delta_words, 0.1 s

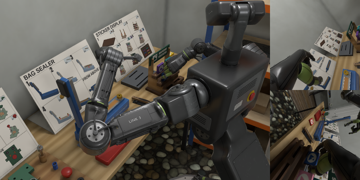R 165 834 1247, -49 78 39, -61 1 -79, 33, tips 15 13 124, 14 77 125, 6 45 62, -10 43 56, -22 42 51. L -115 646 1030, -18 91 37, 16 39 -91, 41, tips 15 -8 124, 14 -85 125, 6 -43 74, -10 -41 66, -21 -39 60. Base. Camera 946, 0 60 80, 100 0 0

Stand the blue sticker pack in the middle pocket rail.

R right 0 open 10t500493500i500509500m500499504r500500503l500498502 L right 0 open 1t500501500i500499500m500500500r500500500l500500500 B500500500
